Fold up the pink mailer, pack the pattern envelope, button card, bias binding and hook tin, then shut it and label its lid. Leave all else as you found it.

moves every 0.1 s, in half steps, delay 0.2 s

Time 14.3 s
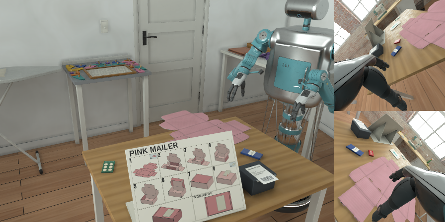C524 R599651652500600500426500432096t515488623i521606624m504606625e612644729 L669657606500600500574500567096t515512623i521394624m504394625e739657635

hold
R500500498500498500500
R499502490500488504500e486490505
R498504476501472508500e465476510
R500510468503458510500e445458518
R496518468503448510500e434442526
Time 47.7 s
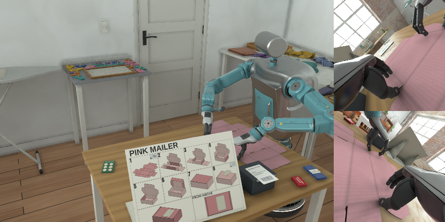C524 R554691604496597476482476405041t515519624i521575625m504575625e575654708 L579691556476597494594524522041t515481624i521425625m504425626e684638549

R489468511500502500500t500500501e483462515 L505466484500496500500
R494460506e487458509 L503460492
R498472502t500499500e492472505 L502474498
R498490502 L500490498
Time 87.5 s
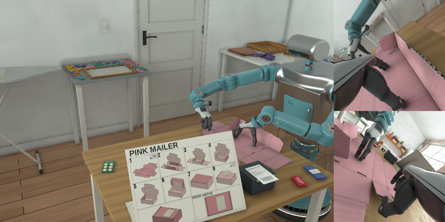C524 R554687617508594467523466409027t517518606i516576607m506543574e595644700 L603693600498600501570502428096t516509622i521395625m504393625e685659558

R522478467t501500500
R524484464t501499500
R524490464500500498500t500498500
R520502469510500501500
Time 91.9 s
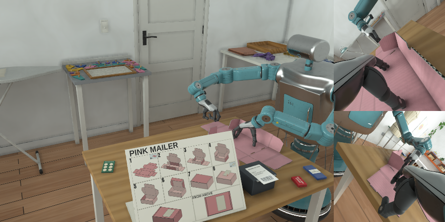C524 R565691654508599492571488430027t517517606i516576607m506543574e593639718 L603693600498600501570502428096t515509622i521395625m504394625e684659558

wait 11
Lm500505501
hold
hold
hold
hold
hold
hold
Lm501505502
hold
hold
hold
hold
hold
hold
hold
hold
Lm500506502
hold
hold
hold
Lt499499500
hold
hold
Lm500505501
hold
hold
R500518494
R501534488500498500500
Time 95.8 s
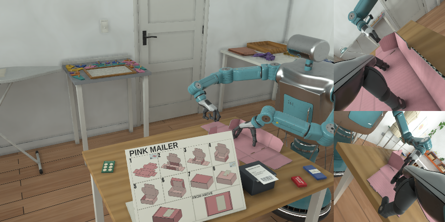C524 R565691654508599492571488430027t517517606i516576607m506543574e593640718 L603693600498600501570503428096t515509622i521395625m504394625e684659558

R503532488 Lm501505501
R503518490
R503508492
R503504492
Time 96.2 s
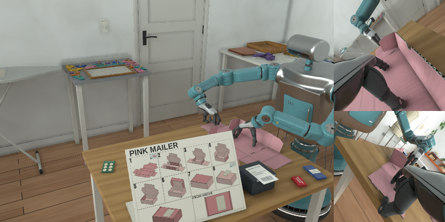C524 R566696652508599492571488431027t517517606i516576607m506543574e593642716 L603693600498600501570502428096t515509622i521395625m504394625e684659558

R503504492t499500500 Lt500498501
R505504492t499500500 Lm501505502
hold
Lm501504502
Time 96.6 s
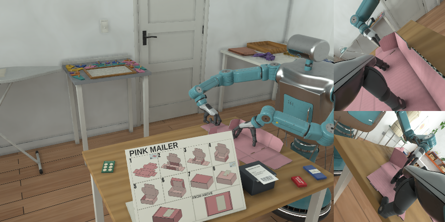C524 R566696651508599492571489431028t517517607i516576607m506543574e593642716 L602693601498600501570502428096t515510622i521395625m504394625e684659558

Lt500498500
hold
Rt499502499
Rt498503499
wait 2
Rt498503499
Lm501504501
hold
Rt498504499
hold
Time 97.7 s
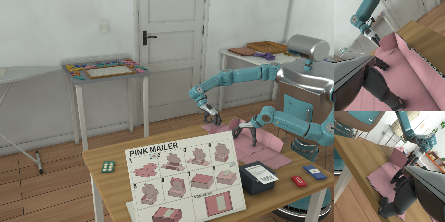C524 R566696651508599492571489430028t517516607i516576607m506543574e593642716 L603693600498600501570502428096t516509622i521395625m504394625e684659558

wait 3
Rt498504498
R503504492498498498500t497504498
R503502492490500503500
R506498494479502511500
R506496496473502520500 Lm500502502
R506494496473504524500t498502499e511500569
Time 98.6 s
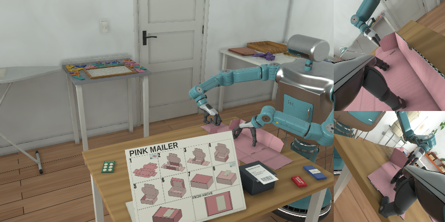C524 R566697651507599490571488430027t516518606i516576607m506543574e594643717 L603693600498600501570502428096t516509622i521395625m505395625e684659558

R506494496473506524500 Lt500499500m500501501
R504496496473510522500 Lm500500501
R502500494483520515500t499502499
R499500490493530509500 Lm500499501
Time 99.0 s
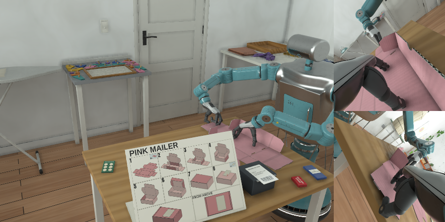C524 R566695650490595472570487430027t515518606i516576607m506543574e596643732 L603693600497600501570503428096t515508622i521395625m504396626e685659558

R497500490498536502500
R495500490498536500500e506484524 Lt501499501m500498501
R495500490498536500500t500501499
R495500490500538498500 Lm500498500
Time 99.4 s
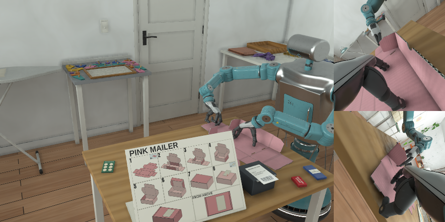C524 R565695649476592469556487418027t515518606i516576607m506543574e599643741 L603693600497600501570503428096t515508622i521395625m504396626e685659558

R495498490502534494500 Lm500497500
R495496490501530488500t501501499
R497494492503514484500t501501499
R500494494505496484500 Lt501500500m500496500
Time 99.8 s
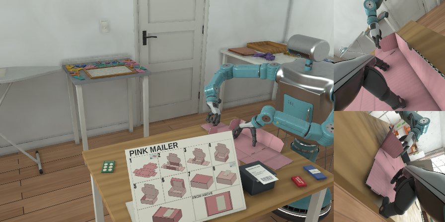C524 R564695649470593477533487406027t515518606i516576607m506543574e599640744 L603693600498600501570502428096t516508623i521395625m504395626e684659558

R502494494505486486500
R504496494505484486500
R506494494503484486500t501500499 Lm500495500
R506492494503482486500
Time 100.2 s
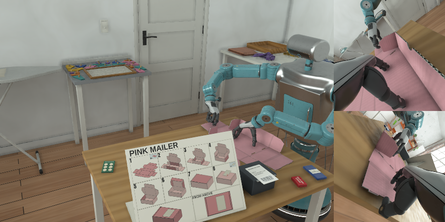C524 R564694649480596480530487405027t515518606i516576607m506543574e598639741 L603693600498600501570502428096t516508623i521395625m504395625e684659558

R506490494503482486500
R505488492505482486500
R505488492505482486500t501501499 Lm499494500
R507486491505482486500
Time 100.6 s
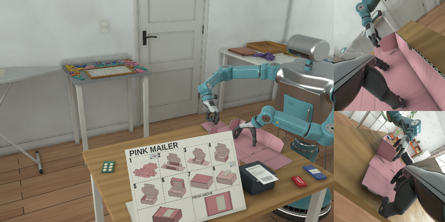C524 R565692648492598480540485409028t516517606i516576607m506543574e596640736 L603693600498600501570502428096t516508623i521395625m504395625e684659558

R507486490505482486500
R509486489505484486500
R511482485501488488500 Lm500494500
R513474479495494490500e497488484
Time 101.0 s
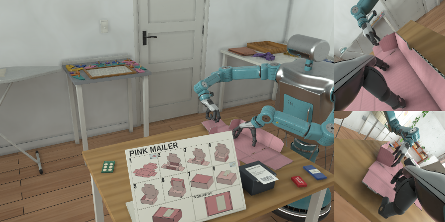C524 R566689648504599484550484415028t516517606i516576607m506543574e595640728 L603693600498600501569502428096t516508623i521395625m504395626e684659558

R518472473 Lm500494500
R522474469 Lm500494499
R524480464
R524486464
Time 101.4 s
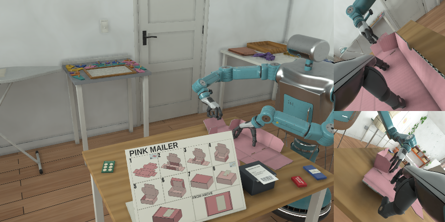C524 R569684645511598483553480418028t517517606i516576607m506543574e594638724 L603693600498600501570502428096t516508623i521395625m504393626e684659558

R524494464 Lm500499500
R524502464
R520510469t500499500 Lm500501501
R518514473
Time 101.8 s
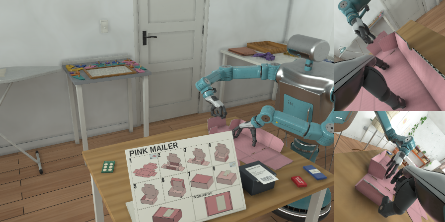C524 R574680638511598483553480418026t517519606i516576607m506543574e593637721 L603693600498600501569501428096t515508623i521395625m504390625e684658558

R513512481t499499500 Lm500502501
R505508490t499499500 Lt502499500m500503501
hold
Lm500504501
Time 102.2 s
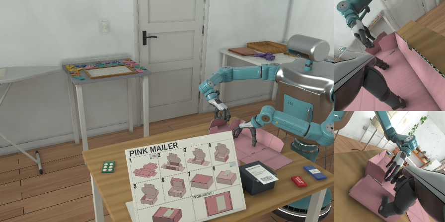C524 R577681633511598483553480418027t517518606i516576607m506543574e593638719 L603693600498600501569502428096t515509623i521395625m504390625e684658558

Lt502499500
Lm500505501
Lm500506501
hold
Lm500507501
Lm500507502
Lm500508502
Lm500509502
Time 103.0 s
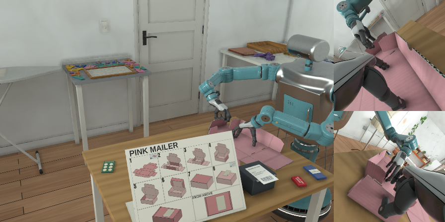C524 R578682632511598483553480418028t516517607i516576607m506543574e593638719 L602693601498600501569502428096t516509622i521395625m504391624e684658558

hold
Lm500510502
Lm500510503
Lm500511503
hold
Lm500511502
Lm501512502
Rt499501499 Lt502499500
hold
Lm501513502
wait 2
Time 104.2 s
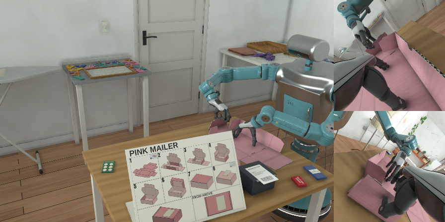C524 R577682632511598483553480418027t516518606i516576607m506543574e593638719 L602693601498600501569502428096t516510622i521395625m504392625e684659558

R493504509502498502500t500499500i500497500 Lm500513502
R487506517506498504500i500495500 Lm500513502
R483508521508496505500 Lm500514502
R483508521508496505500i500495500e500488500
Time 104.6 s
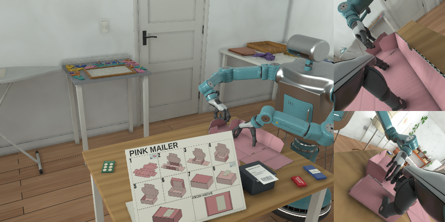C524 R577682634510598484554481418027t516518606i516575607m506543574e593638719 L602693601498600501569502428096t516510622i521395625m504393625e684659558

R483508521508496505500i500495500e500488500
R485508519508498505500e500492502
R491506513i500495500e498496500
Ri500495500
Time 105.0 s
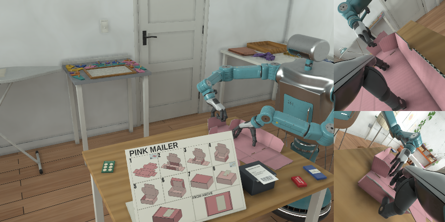C524 R573684638506599490557488419024t516517606i517569607m506543574e593636719 L602693601498600501569503428096t516510622i521395625m504394625e684659558

hold
Ri500495500
Ri500495500
Ri500495500 Lm501513502
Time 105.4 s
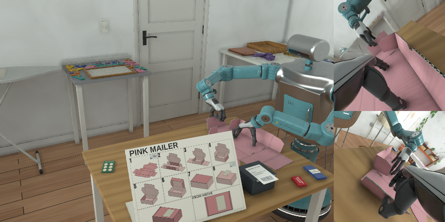C524 R572684640506599492557490418022t516517606i518564608m506543574e593636719 L602693601498600501569503428096t516510622i521395625m504394625e684659558

Ri500495500
Ri500495500
Ri501495500
Ri501495500
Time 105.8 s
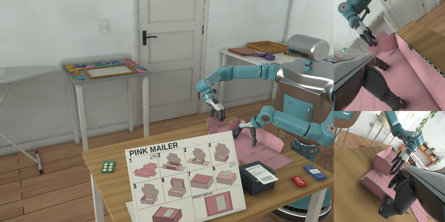C524 R572684640506599492557490418019t516517606i518559608m506543574e593636719 L602693601498600501569503428096t516510622i521395625m504394625e684659558

Ri501495500
Rt500502500i500499499
Rt500505499i500497497m500500498
Rt501509498i501495495m500500497
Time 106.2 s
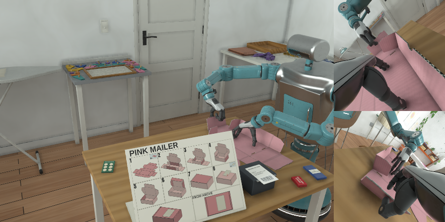C524 R572684640506599492557490418016t516517606i519553608m506543574e593636719 L602693601498600501569503428096t516510622i521395625m504394625e684659558

Rt501509498i501493495
Ri501495497m500500497
R500502498t501507499i501494499m500500497
Rt501507499i501494499m500500497
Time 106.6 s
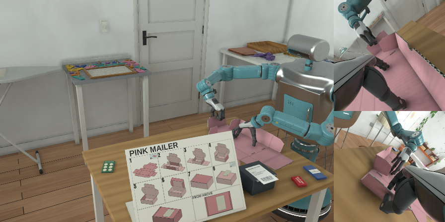C524 R572684640506599491557490418005t516526605i520548603m506543571e593636719 L602693601498600501569503428096t516510622i521395625m504394625e684659558

Rt501508498i501493498m500500497 Lm500512503
Rt501508498i501493497m500500497
Ri502492495m500500497 Lm500512502
R500502498t502507496m500500497
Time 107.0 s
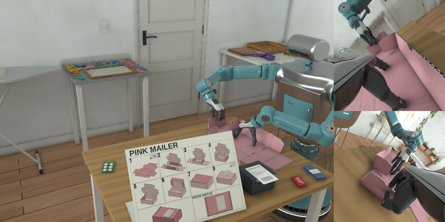C524 R573684640506599491557490418000t517532606i520546605m506543567e593636719 L602693601497600501569503428096t517510622i521395625m504394626e684659558

Rm500501498
hold
R500494498
R500482498t501505495m500501499 Lt500498500m501511501
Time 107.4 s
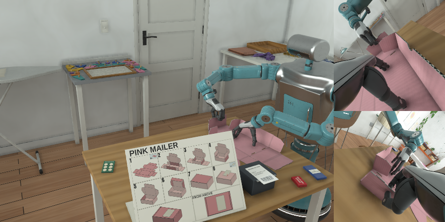C524 R573684640506599491557490418000t517533607i520547607m506543564e593636719 L602693601497600502569503428096t517509622i521395625m504394626e684659558

R504466494
R507454488
R515448477 Lm500510502
R520448469
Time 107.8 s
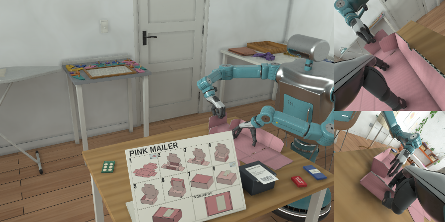C524 R573679639506599491557490418000t517533607i520547607m506545563e593634719 L602693601498600502569503428096t517509622i521395625m504394625e684659558

R526454462
R527464458e498478472
R527476460e498482472
R524486464e501488478
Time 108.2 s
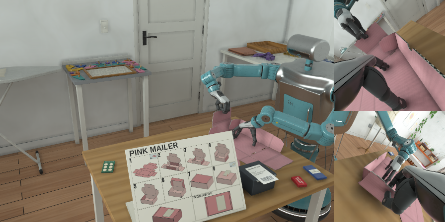C524 R578669632506600492557490418000t517533607i520547607m506545563e593630716 L602693601498600502569503428096t517509622i521395625m504394625e684659558

R515494477
R505498490i503490491
Lt499499501
hold
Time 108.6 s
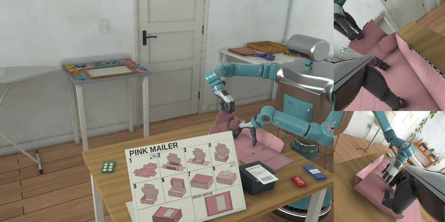C524 R582666626505600492557490418000t517533607i520548607m506545563e593627712 L602693601497600502569503428096t517509622i521395625m504394625e684659558

hold
Lm501509501
R500502498t500504497i502490492
Rt500502499i501495497
Rt500499500i500500501
Ri500501500
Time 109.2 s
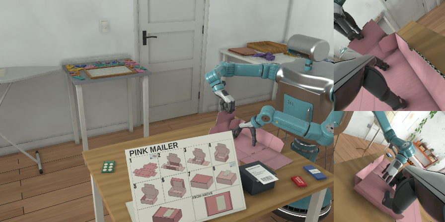C524 R582666626505600492557490418000t517534607i520548607m506545563e593627712 L602693601498600501569503428096t516509622i521395625m504395625e684659558

Rt500498500i500502500 Lm501508502
Rt500498499
Rt500496500i499503500
Rt500492499i498515500m500499505 Lt499499500
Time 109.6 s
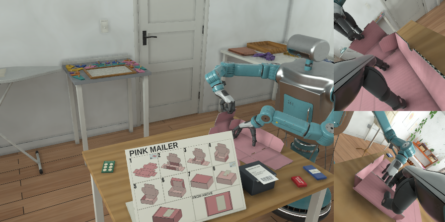C524 R582666626506599492557490418001t517531608i520550608m506545563e593627712 L602693601498600501570502428096t516509623i521395625m504394625e684658558

Rt499486498i497517499m500498507
Rt496480501i497520499m500499508
Rt498481504i498515500m500500506 Lm501508501
Rt498485504i499509500m500501504
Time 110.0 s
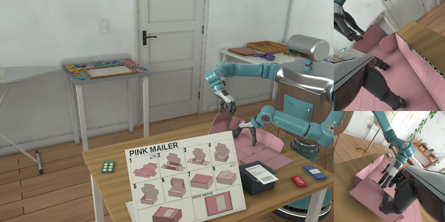C524 R582666626506599491557490418018t517521607i518565608m506543568e593627712 L602693601498600501570502428096t516509622i521395625m504394625e684658558

Rm500500503
R498488500t498498502m500500502
R498470500t498501502
R507458490504504502500t501506502 L506508496498498496500
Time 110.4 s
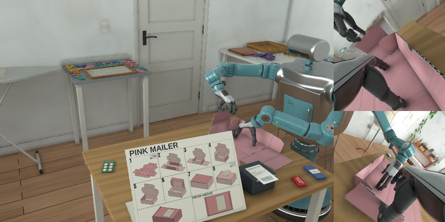C524 R582666626506599492557490418042t514503611i516576608m506543574e593627712 L602693601498600501570502428096t516509622i521395625m504394625e684658558

R520458475510512505500t502508500 L506492494
R528464468512514507500t502508497 L504464494498498496500t499501501
R526470470510512507500t502507495 L502432498t499503501m500501501
R517482481506508506500t501506495 L506412500500498500500t500504500m499494499
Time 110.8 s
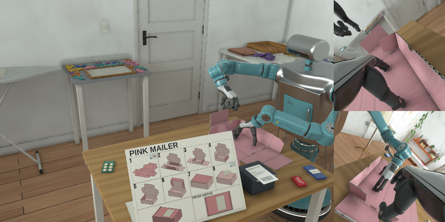C524 R585658623503600496553495415036t514509613i516576608m506543574e593623710 L603691600499600501570501429095t516508623i521395625m505400626e684658558

Rt501505496 L518406495500494500500m499493499
L539420485502484500500
L565442478504474500500
L582468471506468500500m500499500
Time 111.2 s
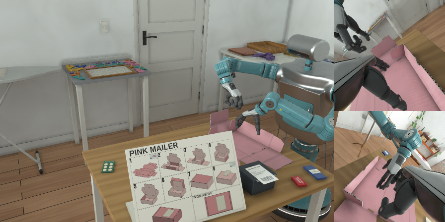C524 R587654620500600500548500412028t516517607i516576608m506543574e594618706 L606673599499600500573501432096t515512623i521395625m504395626e683650555

L590488466506466502500
R500500500 L590500466506466500500e599502453
L590502468506464500500
L592502468506464500500
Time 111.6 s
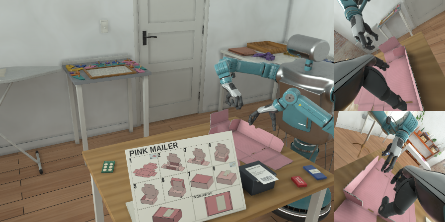C524 R587655620500600500548500412027t516518606i516576608m506543574e594618706 L623667593497600504587504451096t516512623i521395625m504394626e698650545

L592502468506466500500
L592506470506468500500
L595512474506472500500
L581518485504480500500
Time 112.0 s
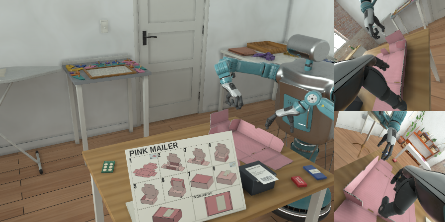C524 R587654620500600500548500413027t516518606i516576608m506543574e594618706 L642667586495600507597507475096t515512623i521395625m504394626e720648538

L560524494502490500500
L534518498
hold
L502502500
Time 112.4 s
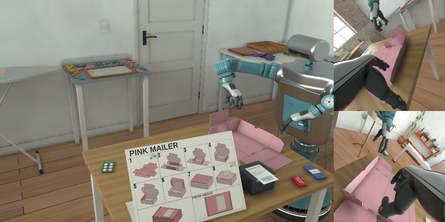C524 R587654620500600500548500413027t516518606i516576608m506543574e594618706 L658671583493599508599508488096t515512623i521395625m504394626e743643537

hold
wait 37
Rt501498504i500504506m500500505
Rt502490513i501514515m499505523
Rt499480517i502523516m498528544
